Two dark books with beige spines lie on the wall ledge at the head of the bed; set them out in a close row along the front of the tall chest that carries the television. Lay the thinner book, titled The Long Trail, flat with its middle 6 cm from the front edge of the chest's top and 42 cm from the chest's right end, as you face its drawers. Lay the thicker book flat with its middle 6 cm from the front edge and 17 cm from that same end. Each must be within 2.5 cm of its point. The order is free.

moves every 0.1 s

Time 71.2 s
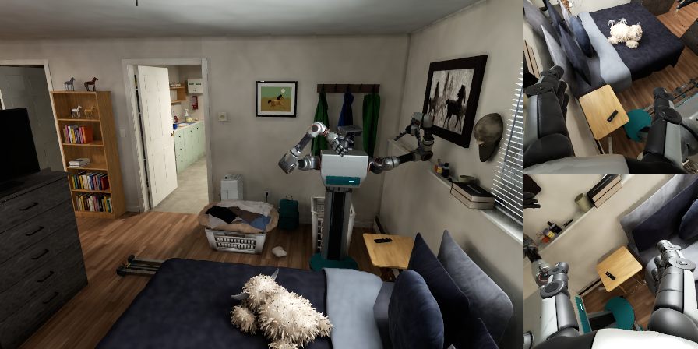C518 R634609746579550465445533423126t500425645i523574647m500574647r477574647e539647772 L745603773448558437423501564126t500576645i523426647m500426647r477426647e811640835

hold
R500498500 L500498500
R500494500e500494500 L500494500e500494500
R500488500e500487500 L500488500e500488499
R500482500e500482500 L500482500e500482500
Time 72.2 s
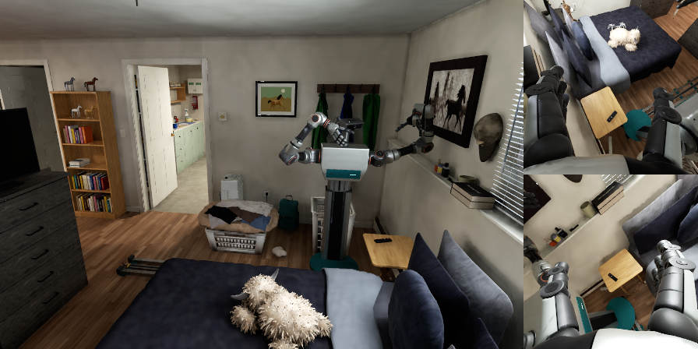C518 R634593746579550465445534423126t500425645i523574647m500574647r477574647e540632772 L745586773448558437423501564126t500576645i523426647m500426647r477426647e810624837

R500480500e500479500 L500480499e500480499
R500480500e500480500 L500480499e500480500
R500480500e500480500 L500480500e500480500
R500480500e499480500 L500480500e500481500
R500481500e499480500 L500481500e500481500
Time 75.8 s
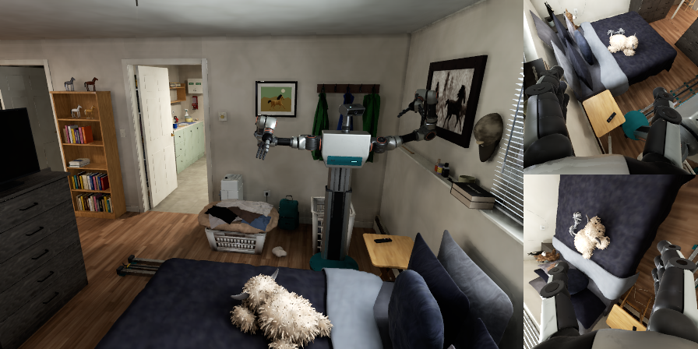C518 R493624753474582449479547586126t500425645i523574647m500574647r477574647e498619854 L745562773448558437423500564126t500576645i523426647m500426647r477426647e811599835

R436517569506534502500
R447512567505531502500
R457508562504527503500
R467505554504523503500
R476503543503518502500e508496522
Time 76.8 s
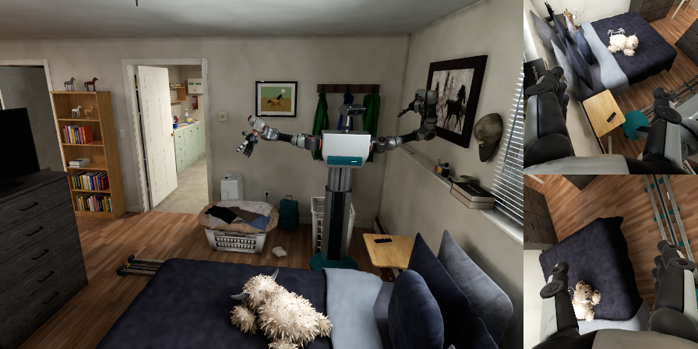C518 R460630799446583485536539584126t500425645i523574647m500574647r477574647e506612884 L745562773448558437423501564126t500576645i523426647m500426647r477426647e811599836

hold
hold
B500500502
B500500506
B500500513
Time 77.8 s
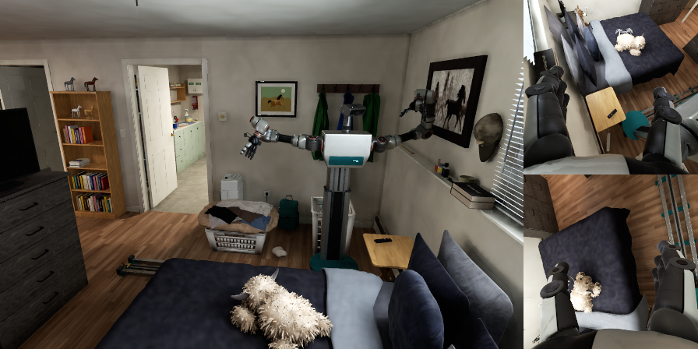C518 R467630777448583479527539588126t500425645i523574647m500574647r477574647e503612867 L754562782456558432416501555126t500576645i523426647m500426647r477426647e812599852

B500500547
B500500552
B500500556
B500500560
B500500565
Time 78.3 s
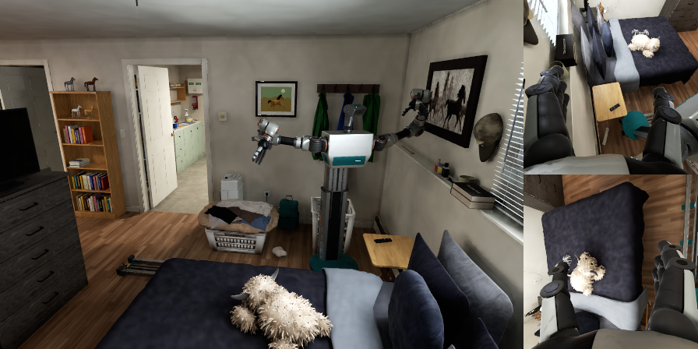C518 R487630740453583469509539592126t500425645i523574647m500574647r477574647e504612835 L766562803470558424407500537126t500576645i523426647m500426647r477426647e810599883

B500500569
B500500572
B500500575
B500500578
B500500580
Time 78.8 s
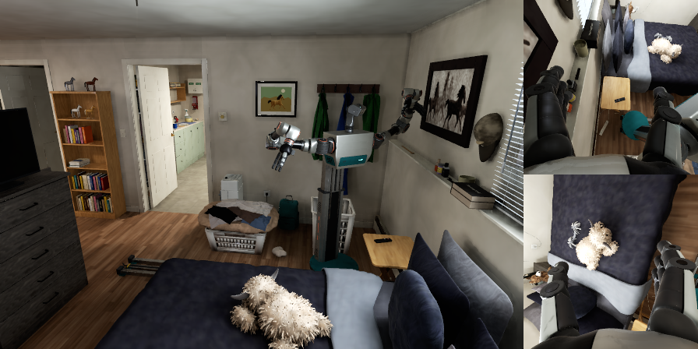C518 R525630697463583458483539591126t500425645i523574647m500574647r477574647e516612793 L777562835492558419400500510126t500576645i523426647m500426647r477426647e796599924

B500500581
B500500583
B500500584
B500500585
B500500585
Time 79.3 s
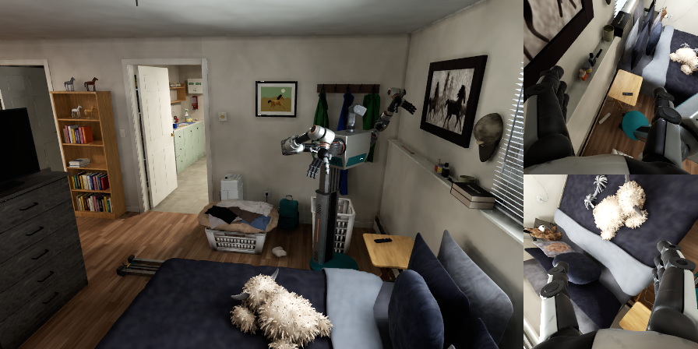C518 R582630663478583448456539581126t500425645i523574647m500574647r477574647e543612752 L777562873518558420402500478126t500576645i523426647m500426647r477426647e768599964

B500500585
B500500584
B500500582
B500500581
B500500579
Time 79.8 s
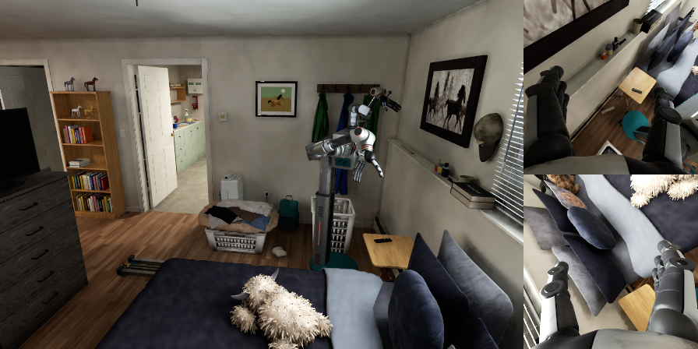C518 R646630649496583444432539563126t500425645i523574647m500574647r477574647e581612721 L766562910542558430414500449126t500576645i523426647m500426647r477426647e729599992

B500500577
B500500574
B500500570
B500500567
B500500563
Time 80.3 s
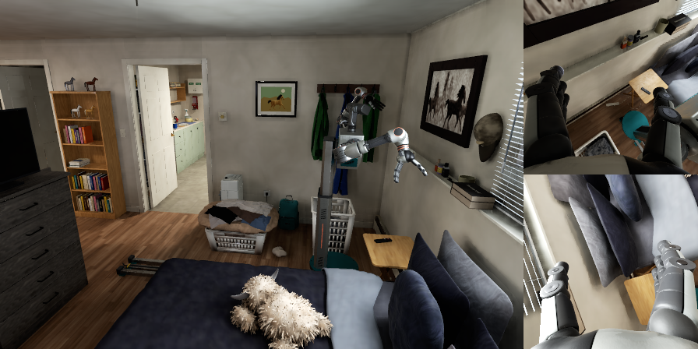C518 R703630654511583445418539542126t500425645i523574647m500574647r477574647e621612705 L747562937560558444432500427126t500576645i523426647m500426647r477426647e688599999

B500500559
B500500554
B500500550
B500500545
B500500539
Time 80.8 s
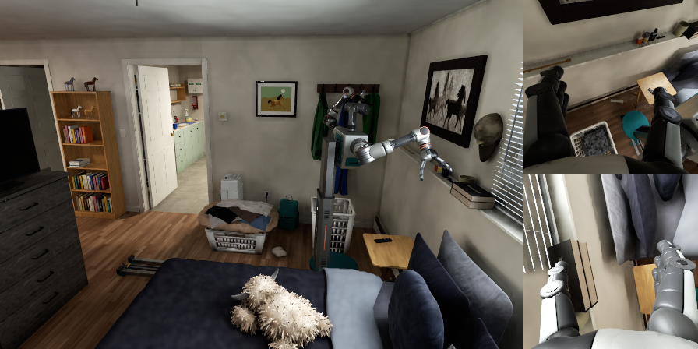C518 R743630667522583448411539524126t500425645i523574647m500574647r477574647e653612700 L729562953570558458448500415126t500576645i523426647m500426647r477426647e657599999

B500500533
B500500528
B500500522
B500500516
B500500510
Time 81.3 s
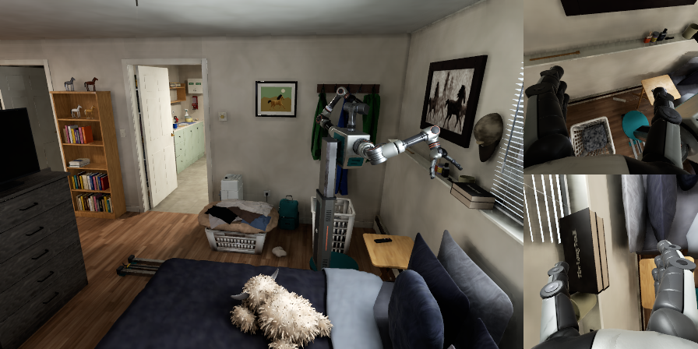C518 R761630676527583451409539515126t500425645i523574647m500574647r477574647e668612701 L719562960573558465456501410126t500576645i523426647m500426647r477426647e642599999

B500500505
hold
hold
R514505495504499502500
R528510490508498505500
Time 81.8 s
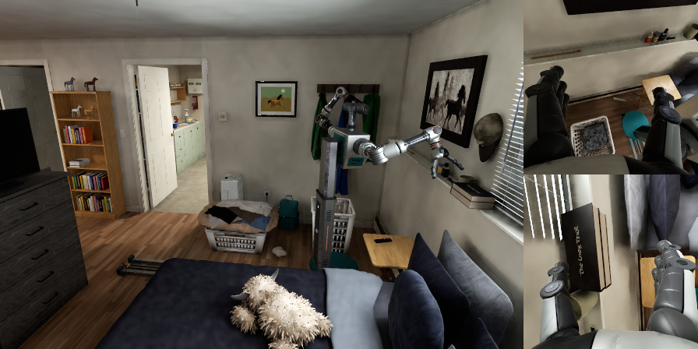C518 R765631676527584453409538515126t500425645i523574647m500574647r477574647e672612700 L718562960574558465457501410126t500576645i523426647m500426647r477426647e641599999

R539514486510497507500
R544515484511496507500
R544516485511496507500
R541514486510497507500
R534511489509497506500
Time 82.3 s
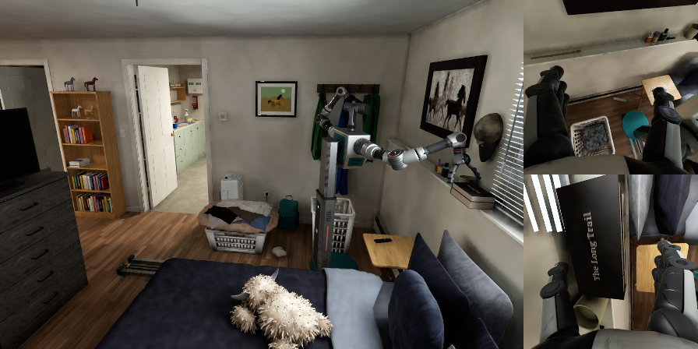C518 R787639669517595474404521515126t500425645i523574647m500574647r477574647e704620702 L718562960574558465457501410126t500576645i523426647m500426647r477426647e641599999

R526509492506498504500
R514505496502499502500
hold
R499499499
hold
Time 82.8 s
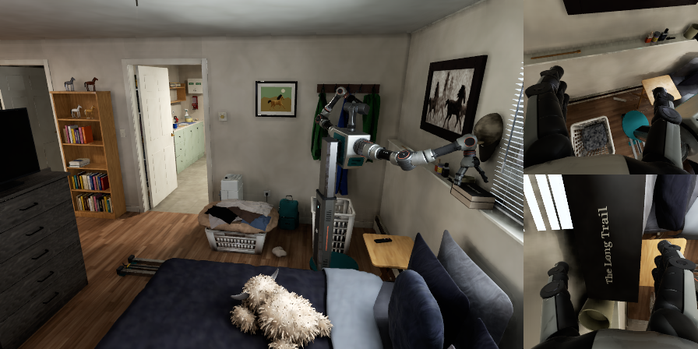C518 R794642667514597481402516514126t500425645i523574647m500574647r477574647e715621705 L718562960574558465457501410126t500576645i523426647m500426647r477426647e641599999

R500500499500500500500
hold
R502501499501500501500
R503504497502500503500
R504507495503500506500
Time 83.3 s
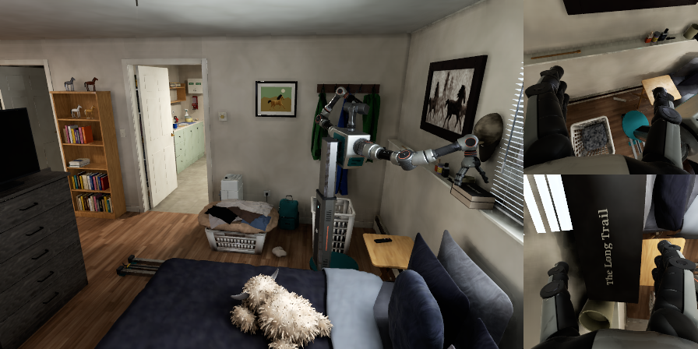C518 R794643666512598482402514514126t500425645i523574647m500574647r477574647e718621706 L718562960574558465457501410126t500576645i523426647m500426647r477426647e641599999

R505509494504500508500
R506512494505500508500
R505515495505500507500
R503515496503500505500
R501514498501500503500
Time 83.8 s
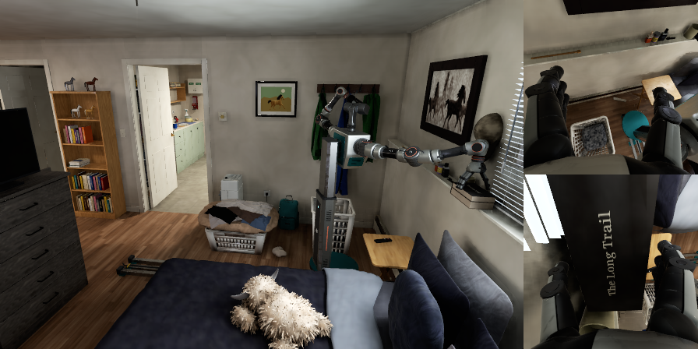C518 R796650663499600491401500515126t500425645i523574647m500574647r477574647e730616713 L718562960574558465457501410126t500576645i523426647m500426647r477426647e641599999

R500510499
R500504499
hold
hold
hold
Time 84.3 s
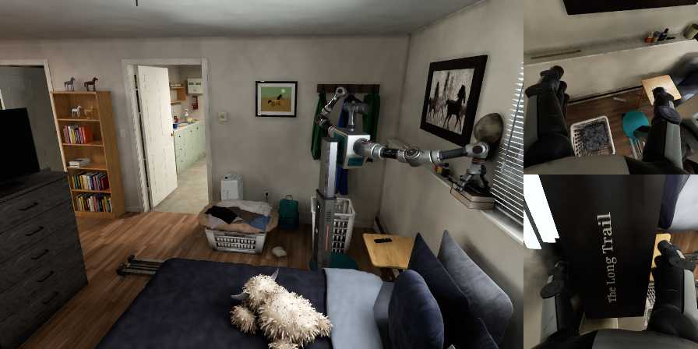C518 R796652663498600491401499515126t500425645i523574647m500574647r477574647e731617713 L718562960574558465457501410126t500576645i523426647m500426647r477426647e641599999

hold
Rt500505500i500495500m500495500r500495500
Rt500511500i500489500m500489500r500489500
Rt500511500i500489500m500489500r500489500
Rt500510499i500491499m500491499r500491499
Rt500504502i500499501m500499501r500500501
Rt500519505i500492503m500493503r500493503
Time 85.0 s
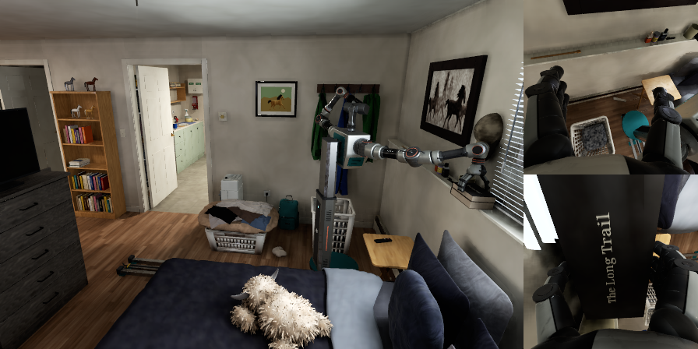C518 R796652663498600491401499515115t500431644i523565646m500564646r477564646e731617713 L718562960574558465457501410126t500576645i523426647m500426647r477426647e641599999

Rt500535505i500485504m500485504r500486504
Rt500538504i500481504m500481504r500482504
Rt500539501i500479502m500479502r500479502
Ri500478502
hold
Rt500539501r500481502
hold
R499498500
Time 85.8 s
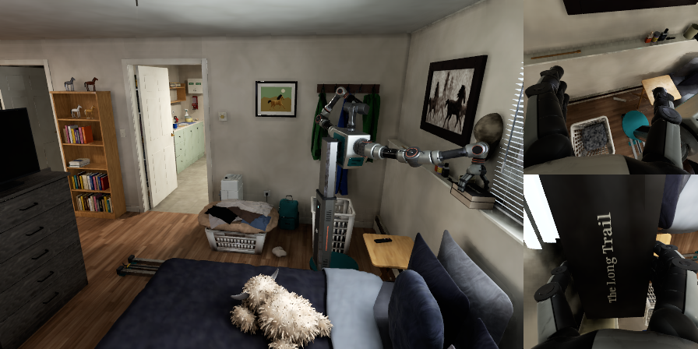C518 R796652663498600491401500515113t500433646i523564647m500564647r477564647e731617713 L718562960574558465457501410126t500576645i523426647m500426647r477426647e641599999

R498496500501500500500
R496492501
R494488502501500499500
R491484502
R489478503501500498500
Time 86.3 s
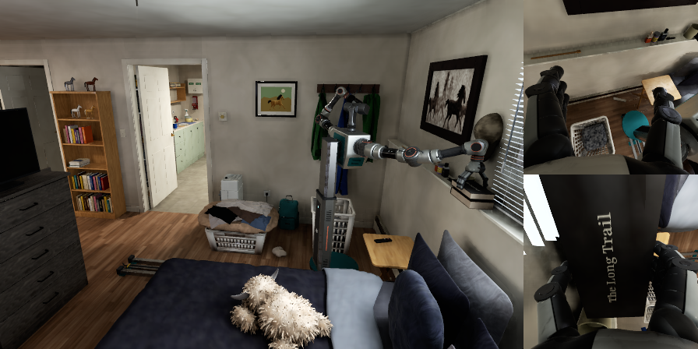C518 R793647663499600492401501515113t500433646i523564647m500564647r477564647e728617711 L718562960574558465457501410126t500576645i523426647m500426647r477426647e641599999

R488476503502500497500
R488476502502500496500
R491482501502500497500
R496491501
hold
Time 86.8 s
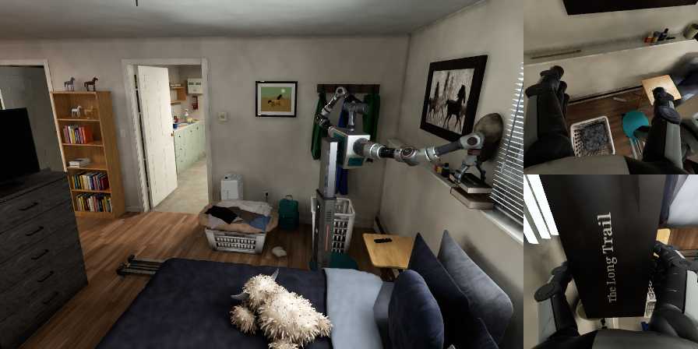C518 R789639664504600495401505515113t500433646i523564647m500564647r477564647e724615709 L718562960574558465457501410126t500576645i523426647m500426647r477426647e641599999

hold
hold
hold
hold
R499497502
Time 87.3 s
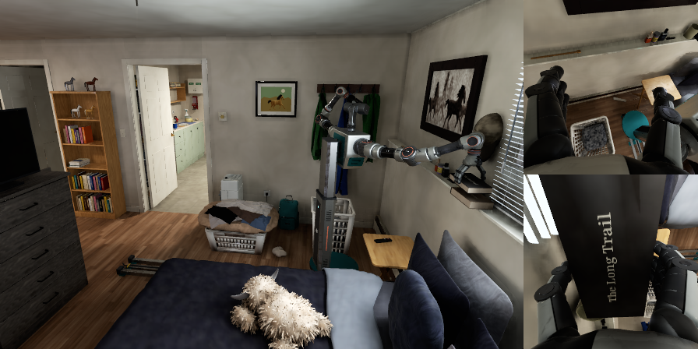C518 R789639664504600495401505515113t500433646i523564647m500564647r477564647e724615709 L718562960574558465457501410126t500576645i523426647m500426647r477426647e641599999

R499497502
hold
hold
hold
R488496502500495500500e485499493
R477495504500489500500e469502486 Le502500500
